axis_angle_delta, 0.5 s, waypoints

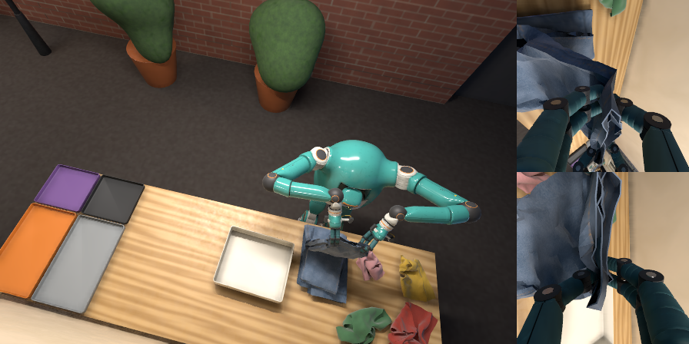R 443 -88 1170, 63 25 -74, 76 0 65, 1, tips 0 -11 145, 12 7 147, -12 7 147. L 442 51 1162, 60 -38 -71, 76 0 65, 0, tips 0 12 146, 12 -6 147, -12 -5 147. Base. Camera 894 -421 2483, -48 -7 -87, -23 97 5

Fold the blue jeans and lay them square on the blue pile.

right position: 3.2 0.7 -3.9; rotation: 0.10 0.98 0.17 2.8; gripper: 0.0; thumb: 0.0 2.5 -1.3; index: 0.0 -2.1 -1.2; middle: 0.0 -2.2 -1.2
left position: 3.1 0.5 -4.0; rotation: 0.01 1.00 0.01 2.7; thumb: 0.0 -2.8 -1.6; index: 0.0 2.1 -1.2; middle: 0.0 2.2 -1.2
